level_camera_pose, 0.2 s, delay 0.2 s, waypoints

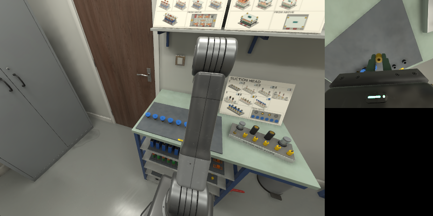R 271 523 620, 0 100 0, 67 1 -74, 18. Base. Camera 1533, 0 63 78, 100 0 0
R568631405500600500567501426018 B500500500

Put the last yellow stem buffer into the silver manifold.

R590631393500600500563500423010
